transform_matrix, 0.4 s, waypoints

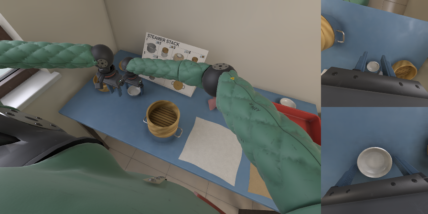R 635 467 24, 0 0 -100, 1 100 0, 108. L 456 440 205, 0 0 -100, 1 100 0, 38. Base. Head 25 55. Camera 127 41 754, 51 24 -82, 42 -91 0
right matrix: -1.000 0.008 -0.003 0.635 0.008 1.000 -0.002 0.467 0.003 -0.002 -1.000 0.024; gripper: 0.108
left matrix: -1.000 0.011 -0.004 0.456 0.011 1.000 -0.002 0.440 0.004 -0.002 -1.000 0.205; gripper: 0.038
base: 0.000 0.000 0.000
head: 0.435 0.959

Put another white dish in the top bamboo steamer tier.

right matrix: -1.000 0.008 -0.001 0.635 0.008 1.000 -0.003 0.468 0.001 -0.003 -1.000 0.016
left matrix: -1.000 0.011 -0.001 0.455 0.011 1.000 -0.004 0.581 0.001 -0.004 -1.000 0.195; gripper: 0.041
head: 0.434 0.959
